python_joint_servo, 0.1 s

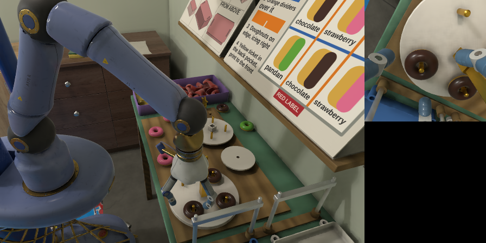R joints 3 20 -9 106 7 52 -43, 495 -71 85, 4 3 -100, 89 46 5, 79, tips 0 -48 147, 41 24 146, -41 24 146. Torso joints 416. Base. Camera 515 -483 619, -8 80 -59, 99 10 0
arm.servo_j([0.051, 0.357, -0.160, 1.855, 0.119, 0.908, -0.752])
arm.gripper.move(0.079)
arm.move_thumb(0.000, -0.048, 0.147)
arm.move_index(0.041, 0.024, 0.146)
arm.move_middle(-0.041, 0.024, 0.146)
torso.move(0.416)
base.move(0.000, 0.000, 0.000)

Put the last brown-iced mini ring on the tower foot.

arm.servo_j([0.001, 0.243, -0.155, 1.954, 0.155, 0.883, -0.615])
arm.gripper.move(0.080)
arm.move_middle(-0.042, 0.024, 0.146)
